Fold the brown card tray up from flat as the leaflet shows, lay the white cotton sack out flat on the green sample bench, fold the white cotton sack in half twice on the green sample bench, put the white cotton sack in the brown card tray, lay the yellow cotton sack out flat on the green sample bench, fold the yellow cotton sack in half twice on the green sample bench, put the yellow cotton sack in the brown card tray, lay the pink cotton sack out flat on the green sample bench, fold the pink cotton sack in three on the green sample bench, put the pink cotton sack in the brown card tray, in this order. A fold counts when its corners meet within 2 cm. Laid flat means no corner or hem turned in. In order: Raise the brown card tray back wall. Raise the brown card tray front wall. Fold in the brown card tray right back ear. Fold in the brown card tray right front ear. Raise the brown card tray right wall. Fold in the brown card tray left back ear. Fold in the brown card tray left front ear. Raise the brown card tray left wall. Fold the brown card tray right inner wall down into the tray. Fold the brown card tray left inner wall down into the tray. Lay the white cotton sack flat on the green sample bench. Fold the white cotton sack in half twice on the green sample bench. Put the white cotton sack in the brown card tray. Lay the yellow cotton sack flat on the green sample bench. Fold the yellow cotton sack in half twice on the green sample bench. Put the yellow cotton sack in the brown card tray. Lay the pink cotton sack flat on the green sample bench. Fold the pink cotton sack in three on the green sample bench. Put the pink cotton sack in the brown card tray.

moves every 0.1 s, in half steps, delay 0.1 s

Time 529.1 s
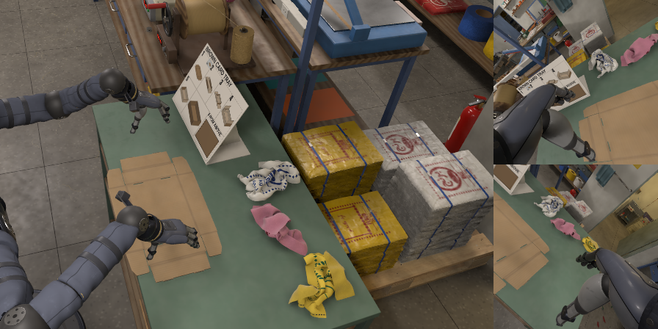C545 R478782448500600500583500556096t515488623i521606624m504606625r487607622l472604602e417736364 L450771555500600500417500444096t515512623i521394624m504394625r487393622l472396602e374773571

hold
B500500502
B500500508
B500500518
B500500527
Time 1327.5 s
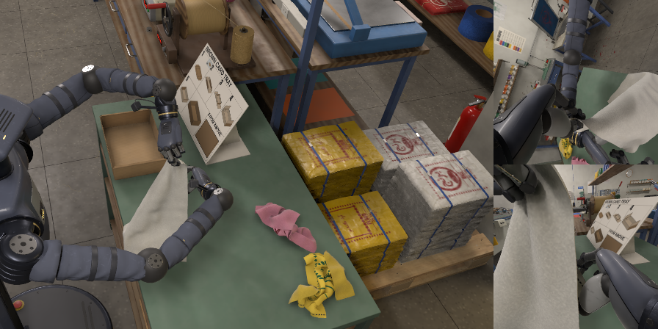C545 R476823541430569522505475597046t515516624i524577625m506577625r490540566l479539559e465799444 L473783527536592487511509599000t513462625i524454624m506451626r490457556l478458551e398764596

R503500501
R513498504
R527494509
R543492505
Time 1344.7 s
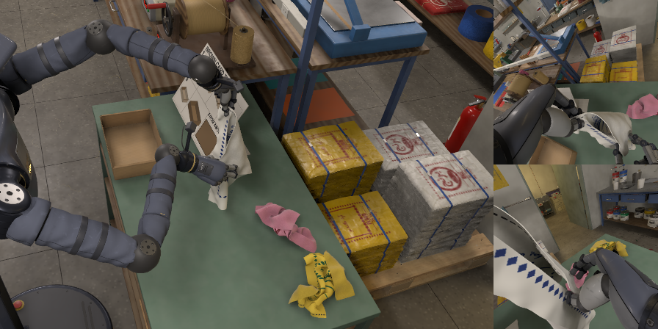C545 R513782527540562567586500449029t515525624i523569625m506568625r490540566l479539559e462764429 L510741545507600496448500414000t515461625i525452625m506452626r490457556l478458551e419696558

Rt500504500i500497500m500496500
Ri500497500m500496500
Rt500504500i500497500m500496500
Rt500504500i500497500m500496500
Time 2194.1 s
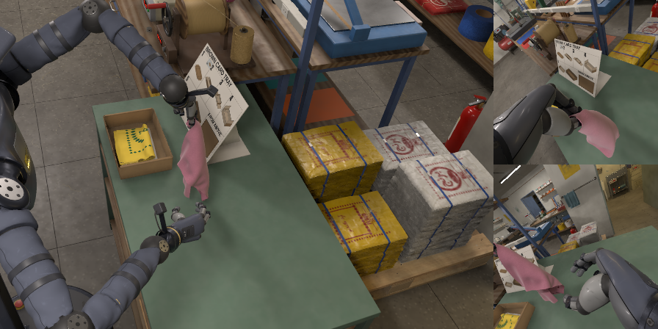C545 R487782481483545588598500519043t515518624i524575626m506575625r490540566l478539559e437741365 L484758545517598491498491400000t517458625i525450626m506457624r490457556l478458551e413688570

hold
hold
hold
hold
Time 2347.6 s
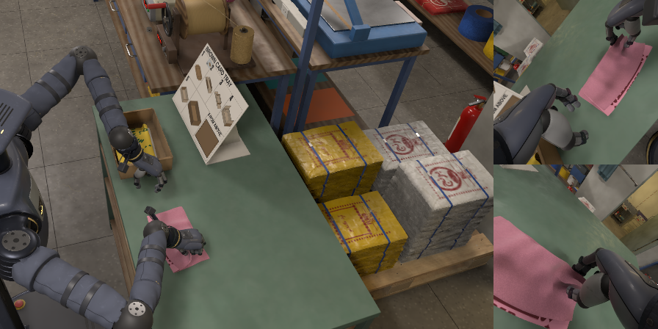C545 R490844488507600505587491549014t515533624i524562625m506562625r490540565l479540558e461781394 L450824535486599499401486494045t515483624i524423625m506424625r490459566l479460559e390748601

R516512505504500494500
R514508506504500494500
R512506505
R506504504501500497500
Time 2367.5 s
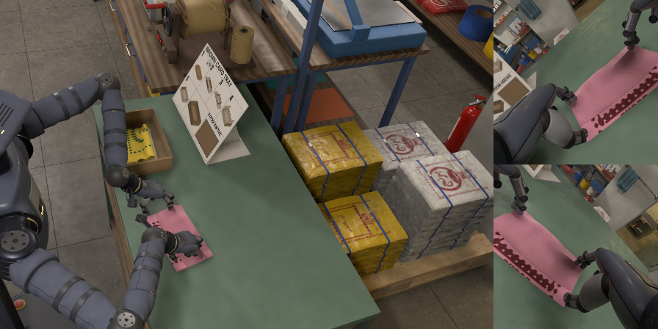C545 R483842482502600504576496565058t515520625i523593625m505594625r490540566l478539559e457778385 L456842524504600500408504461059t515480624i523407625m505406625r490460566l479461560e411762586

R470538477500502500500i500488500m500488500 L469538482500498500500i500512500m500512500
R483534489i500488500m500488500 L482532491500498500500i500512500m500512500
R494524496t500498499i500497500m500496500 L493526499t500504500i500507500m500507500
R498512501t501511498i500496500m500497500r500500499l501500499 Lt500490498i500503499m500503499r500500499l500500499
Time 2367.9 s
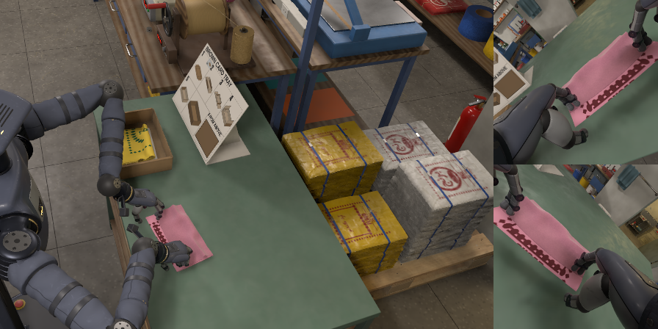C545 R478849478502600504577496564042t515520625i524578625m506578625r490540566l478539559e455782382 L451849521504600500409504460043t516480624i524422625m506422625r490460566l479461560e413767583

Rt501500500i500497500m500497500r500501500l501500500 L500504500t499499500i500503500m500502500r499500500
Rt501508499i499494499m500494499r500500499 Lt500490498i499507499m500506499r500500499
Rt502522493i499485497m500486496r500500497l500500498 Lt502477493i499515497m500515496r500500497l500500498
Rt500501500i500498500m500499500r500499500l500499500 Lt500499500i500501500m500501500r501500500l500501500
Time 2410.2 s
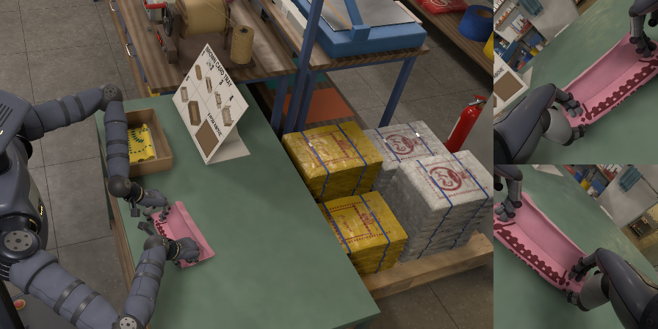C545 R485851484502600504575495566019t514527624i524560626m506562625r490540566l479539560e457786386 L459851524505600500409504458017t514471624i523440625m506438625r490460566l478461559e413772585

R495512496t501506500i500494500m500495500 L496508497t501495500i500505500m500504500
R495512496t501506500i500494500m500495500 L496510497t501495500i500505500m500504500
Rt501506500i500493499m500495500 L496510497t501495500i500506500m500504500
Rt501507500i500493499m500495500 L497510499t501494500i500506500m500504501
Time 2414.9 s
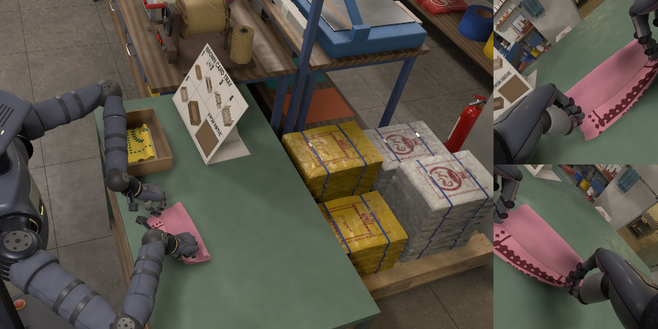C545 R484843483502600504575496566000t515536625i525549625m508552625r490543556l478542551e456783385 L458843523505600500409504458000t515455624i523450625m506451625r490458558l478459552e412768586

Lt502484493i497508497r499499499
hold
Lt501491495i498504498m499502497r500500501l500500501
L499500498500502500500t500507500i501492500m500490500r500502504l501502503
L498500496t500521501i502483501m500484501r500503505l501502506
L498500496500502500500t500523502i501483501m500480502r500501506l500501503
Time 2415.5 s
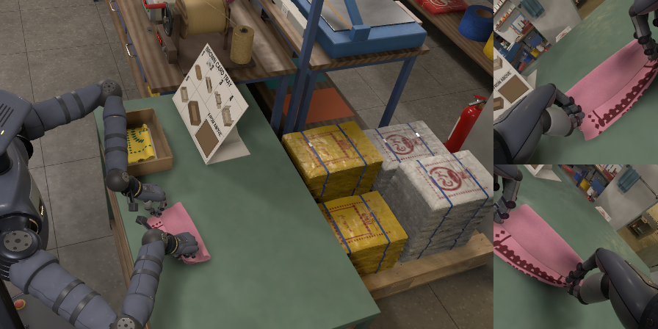C545 R484843483502600504575496566000t515536625i525549625m508552625r490543556l478542551e456783385 L458843523505600500409504458000t515455623i524448625m506448624r490458559l478459553e412768586

L498502496i499486500m500486501l500500502e503496496
L498502496500502500500r500499503l500500502e503494496
L498500496501502502500r500500502
L497500495501502502500l500500502
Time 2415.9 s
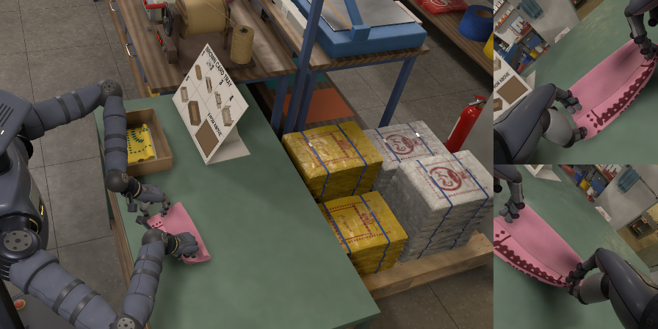C545 R484843483502600504575496566000t515536625i525549625m508552625r490543556l478542551e456783385 L457843522505600500409504459033t515477625i524429626m506429626r490460565l479461558e412768585

R500504500 L497504495500502500500
R499506498 L498512496498502501500
R496512497 L499520498
R496518497 L500526500
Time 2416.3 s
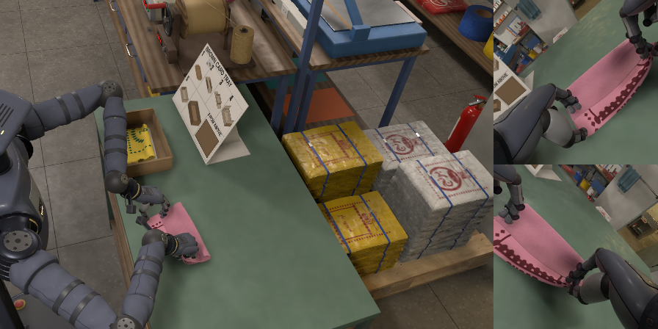C545 R484844483502600504575496566000t515536625i525549625m508552625r490543556l478542551e456783385 L457844521504600500408503461035t515478625i524428626m506428626r490460566l478461559e413768585

R498518496 L500524500
R499514498 L500518500
R499508498 L500510500
hold
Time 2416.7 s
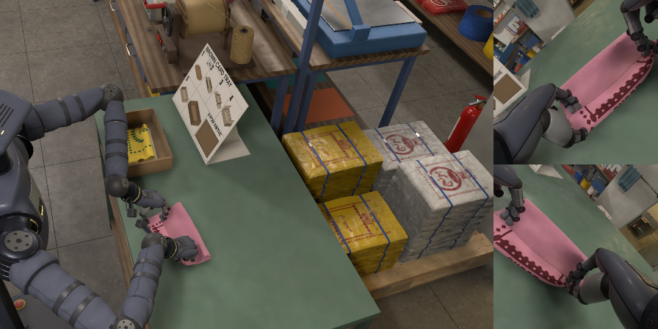C545 R483847482502600504575496565000t515536625i525549625m508552625r490543556l478542551e456785384 L457849521504600500408503461035t515478625i524428626m506428626r490460566l478461559e413772584

hold
hold
L500504500
L500506500
L500508500
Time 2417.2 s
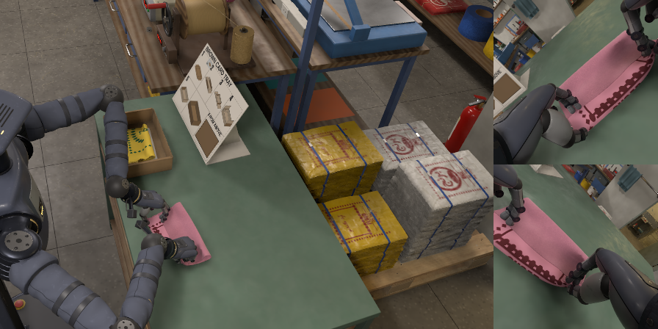C545 R483848482502600504575496566000t515536625i525549625m508552625r490543556l478542551e456785384 L457850521504600500408503461035t515478625i524428626m506428626r490460566l478461559e413772584

L500510500
hold
L498508501
hold
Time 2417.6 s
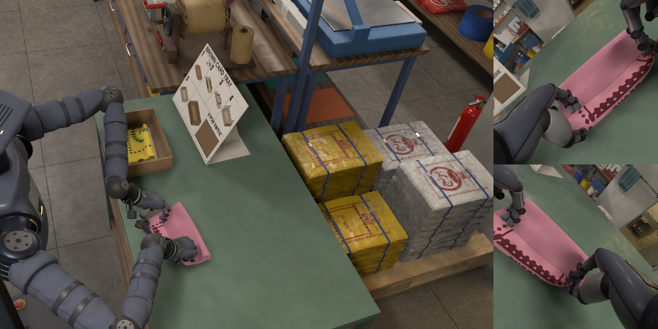C545 R483847482502600504575496566000t515536625i525549625m508552625r490543556l478542551e456785384 L457851521504600500408504461035t515478625i524428625m506429625r490460566l478461559e413773584

hold
Lm500499501
Lt500495500i500504500m500503501
L501508502t500494500i500505500m500504501
Li500506500m500505500
L501508502t500495500i500506500m500505500
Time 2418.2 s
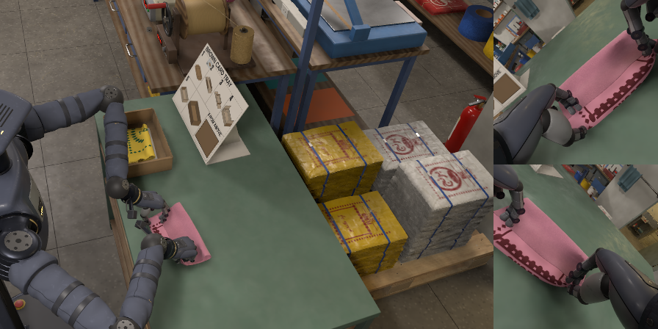C545 R483847482502600504575496566000t515536625i525549625m508552625r490543556l478542551e456785384 L457850521504600500408504461027t515474625i524432626m506432625r490460566l478461559e413773584

L501508502t500495500i500506500m500505500
L502508504t500495500i500506500
Lt500495500i500506500m500504501
L499508503t500494500i500507500m500504501
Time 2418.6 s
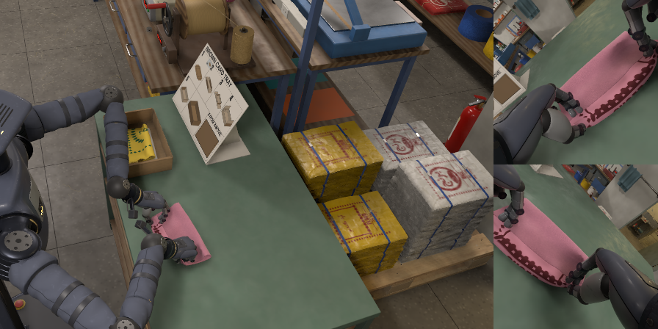C545 R483847482502600504575496566000t515536625i525549625m508552625r490543556l478542551e456785384 L458850521504600500408504461017t515470625i524438626m506437625r490460566l478461559e413773584

L501508502t500494499i500507499m500504500
L502508504t500493499i500508499m500505500
Lt500493499i500508499m500505500
L499508503
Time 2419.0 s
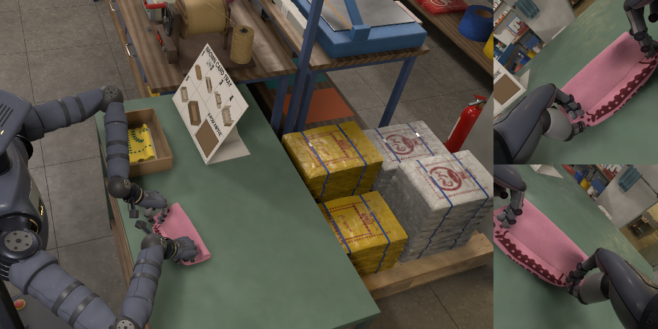C545 R483847482502600504575496566000t515536625i525549625m508552625r490543556l478542551e456785384 L459850522504600500408504461006t516465625i524445626m506443625r490460566l478461559e413773584

Lt499495500i499507499m500505500
Lt499499499i499506498m500505500
Lm500505500
Lt500492498i499502499m500501499
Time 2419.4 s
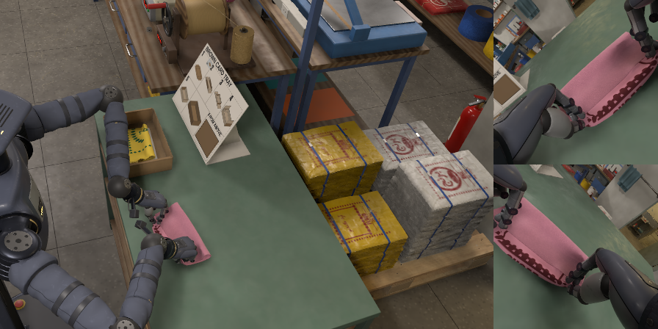C545 R483847482502600504575496566000t515536625i525549625m508552625r490543556l478542551e456785384 L459850522504600500408504461000t516464625i524451625m507447625r490460566l478461559e413773584

L498508501t500487497i499503500m500502499r500500498l501500498
Lt501484496i498504499m499503498r500500497
Ll501500497
Lt501489496i498505498r500500497
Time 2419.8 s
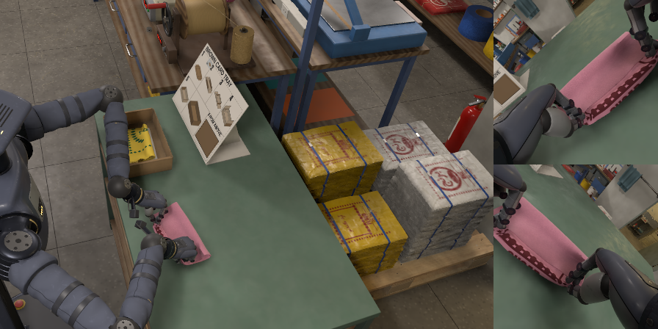C545 R483847482502600504575496566000t515536625i525549625m508552625r490543556l478542551e456785384 L459851522504600500408503461000t515458624i523453625m506449624r490460564l479461558e413773584

Lr500500497l501500498
Lr500500497l500500498
Lt502488496i498506498m500504499r500500497l500500498
Lt503481492i497509496m500507497l500500498
L501504502t504480491i497510495m500507496r500499497l500499498
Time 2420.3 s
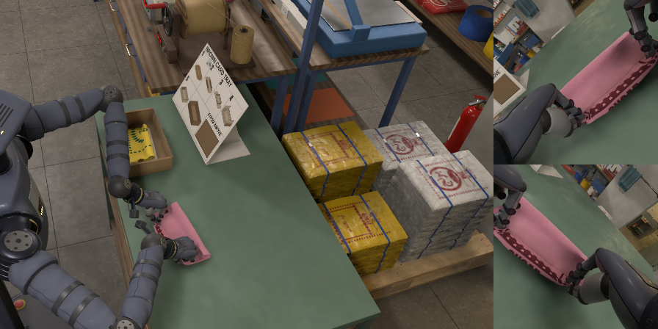C545 R483847482502600504575496566000t515536625i525549625m508552625r490543556l478542551e456785384 L459851522504600499408503461000t514456623i523452625m506450624r490460560l479461555e413773584

R500498500 L501500502t504480491l500499498
R500492500 L499490503i498510496m499507496
R501478502 L499472503r500499498l500499499
R500468500 L500456500l500499499
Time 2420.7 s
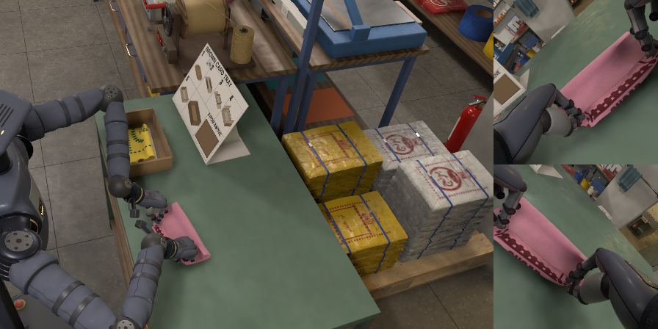C545 R483847482502600504575496566000t515536625i525549625m508552625r490543556l478542551e456785384 L459850522503600500408503461000t514455623i524453625m506450624r490459558l479460552e413772585

R500468500 L499458498i495508496r499499499
R500476500e503482501 L499468498r499498499l500499499e498476501
L502484499
Li497510496
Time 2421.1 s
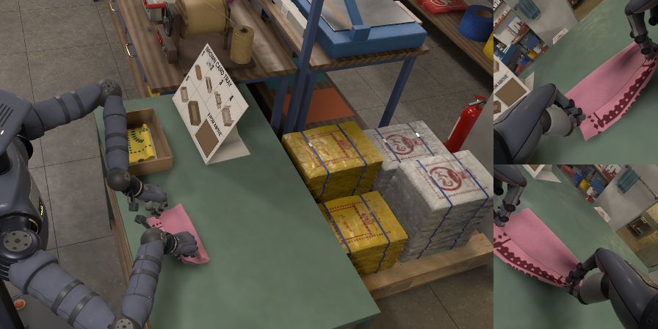C545 R483841482502600504575496565000t515536625i525549625m508552625r490543556l478542551e456782384 L458842522504600500408503461000t514454623i524453625m506450624r490458556l478458551e412767586

Li497508496
Li497508496
L498500501t503484493i497507497
Lt503483492i498508496
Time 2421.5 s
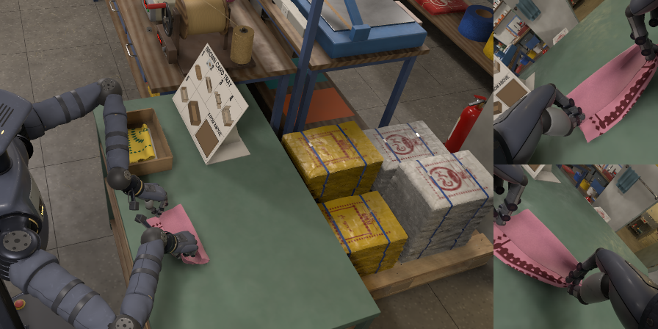C545 R483840482502600504575496566000t515536625i525549625m508552625r490543556l478542551e456781384 L459841522504600500408503461000t514453623i523452625m505450624r490457556l478458551e412767586

L500500500t502494497i499500499m500500499r500501502l500501501
L502502499502502499500t501511501i500487501m501488501r501503505l501502505
L502504499t500523502i501479502m501483501r500501506l501502506
L502506499501502497500i501484501m501484502r500501505
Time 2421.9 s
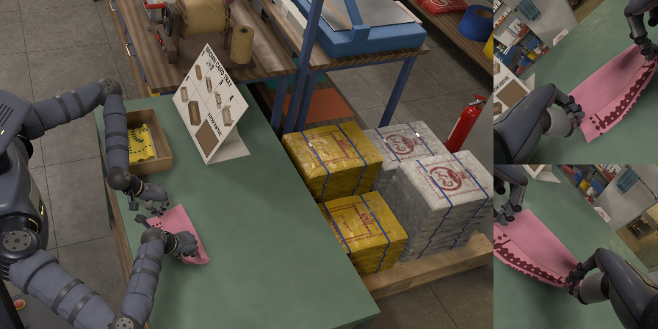C545 R483840482502600504575496566000t515536625i525549625m508552625r490543556l478542551e456781384 L459841522504600500408504462000t515457622i524445625m506443624r490459559l478460554e412767586

L502506499i499490500m500491501
L502504499499502498500r500500502l500500502
L504504498501504497500t500502500r500500502
L503506501r500500502l500500502
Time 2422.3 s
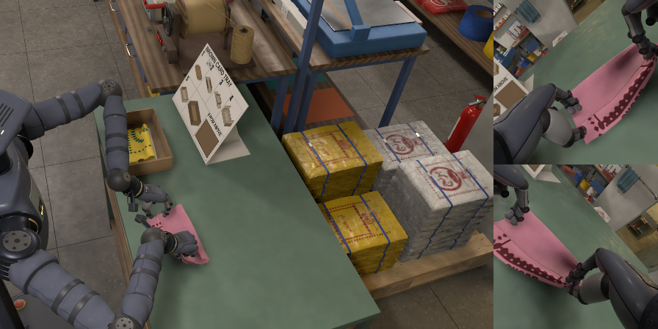C545 R483840482502600504575496566000t515536625i525549625m508552625r490543556l478542551e456781384 L459842522506600500407505463030t515475624i524431626m506430626r490459563l478460557e412768585

R499502498 L502508499r500500502
R499506498 L502512499
R496514497 L500522500500502500500r500501501l501501501
R496520497 L500528500
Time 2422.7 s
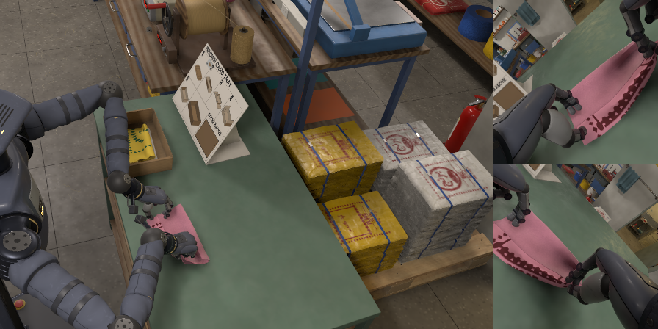C545 R483841482502600504575496566000t515536625i525549625m508552625r490543556l478542551e456781384 L460845522506600501407506464031t515476624i524431626m506430626r490459565l478460559e412769585

R498518496 L500526500
R499512498 L500518500
hold
L500502500
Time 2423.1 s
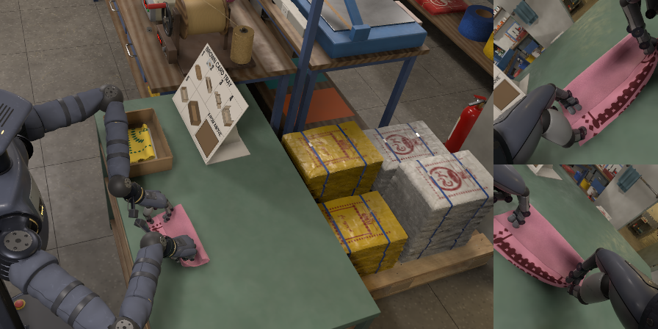C545 R483845481502600504575496566000t515536625i525549625m508552625r490543556l478542551e456783383 L460850522506600501407506465031t515476624i524431626m506430626r490460566l479461560e412773585

hold
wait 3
L500504500
L500506500
L500508500
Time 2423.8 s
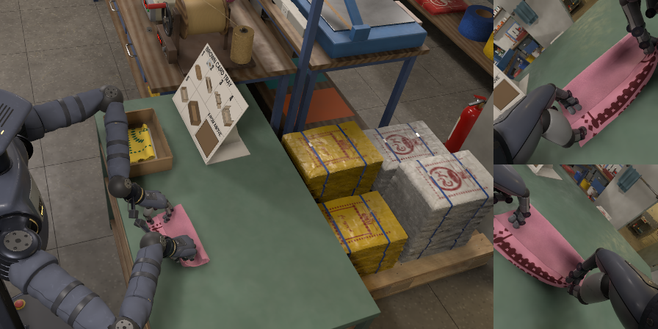C545 R483845481502600504575496566000t515536625i525549625m508552625r490543556l478542551e456783383 L460850522506600501407506465031t515476624i524431626m506430625r490460566l479461560e412773585

hold
L498508501
Lt501500501
hold
Lt502501501
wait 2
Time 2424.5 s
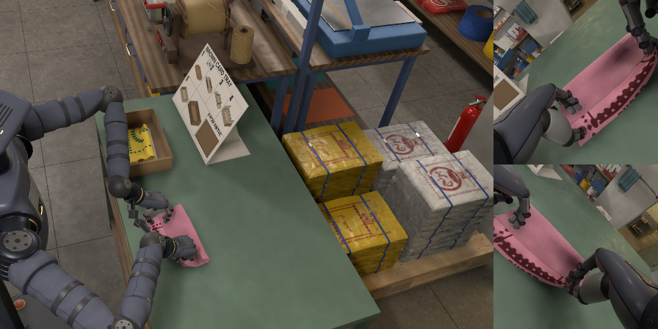C545 R482845481502600504575496566000t515536625i525549625m508552625r490543556l478542551e456783383 L460850521506600500407506465030t514475625i524431626m506430625r490460566l479461560e412773585

Li497487500m498488500
hold
Li498487499m498487500
Lm499493500
hold
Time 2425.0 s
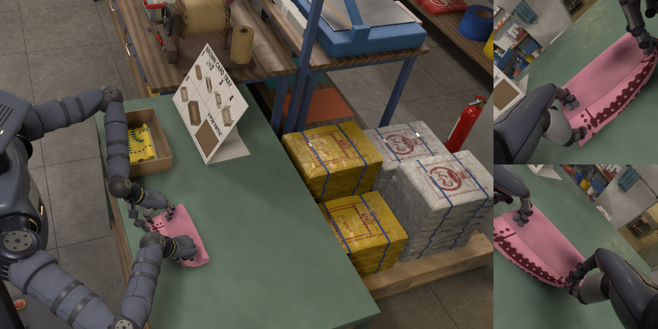C545 R482845481502600504575496566000t515536625i525549625m508552625r490543556l478542551e456783383 L460850521506600500407506465042t515475625i521418626m504419626r490460566l479461560e412773585

hold
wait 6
L501508502501500502500
L501508502499500503500
hold
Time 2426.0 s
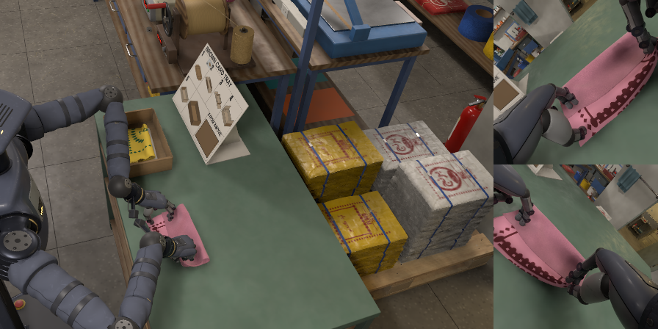C545 R482845481502600504575496566000t515536625i525549625m508552625r490543556l478542551e456783383 L460850522505600501407505465046t515476625i521415625m504415626r490460566l479461560e412773585

Lt501501500
hold
L500508500
hold
Li500492500m500492500
Li499498501m500483500
Li499499501m500484500
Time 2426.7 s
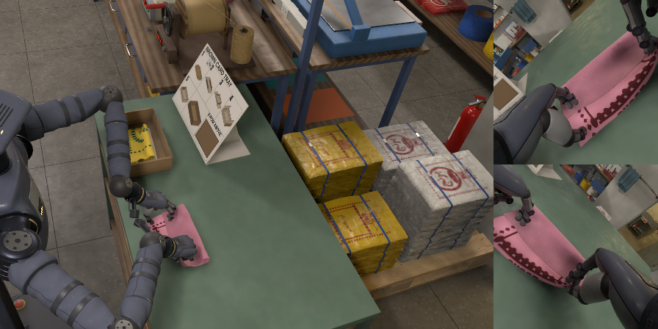C545 R482845481502600504575496566000t515536625i525549625m508552625r490543556l478542551e456783383 L460850522505600500406504465046t515476624i521415625m504415625r490460566l479461560e412773585

Li500499501
Li500497501
Li500496500
Li500495500
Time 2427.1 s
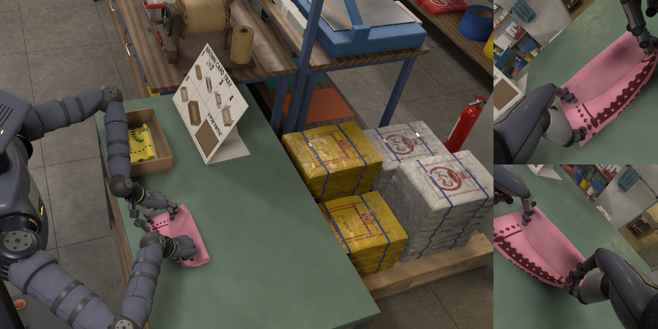C545 R482845481502600504575496566000t515536625i525549625m508552625r490543556l478542551e456783383 L460850522505600500406504465058t515476624i521409627m504398626r490460566l479461560e412773585

Li500495500
Li500496500
Li500495499
Li500495499
hold
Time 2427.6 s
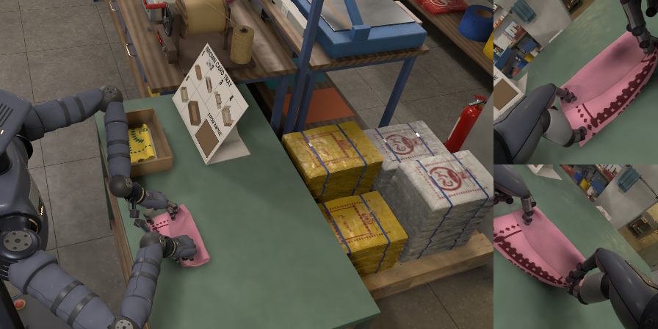C545 R482845481502600504575496566000t515536625i525549625m508552625r490543556l478542551e456783383 L460850522505600500406504465061t515476624i521402626m504398626r490460566l479461560e412773585

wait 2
L500506500
L500504500
L500500500
L500490500
L500480500
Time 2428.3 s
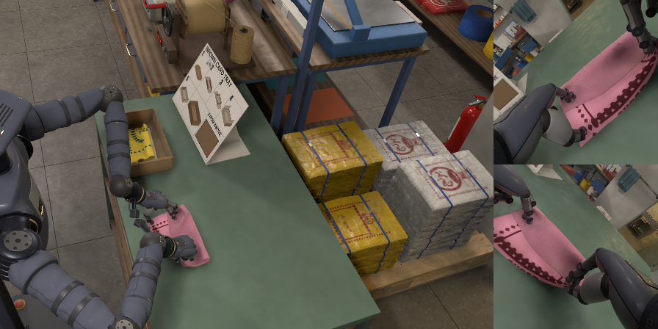C545 R483845481502600504575496566000t515536625i525549625m508552625r490543556l478542551e456783383 L460850522504600500406504465063t515476624i521398625m504398626r490460566l479461560e412773585

L498478501
L498482501
L500504500
hold
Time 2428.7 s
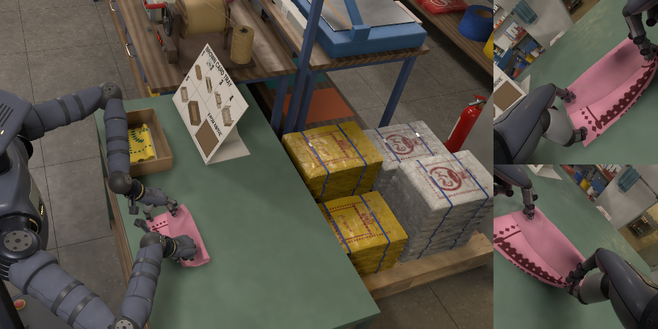C545 R482845481502600504575496566000t515536625i525549625m508552625r490543556l478542551e456783383 L460846522505600500407505465064t516477625i521398625m504398626r490460566l479461560e412771586

hold
hold
hold
L500490500
L500480500
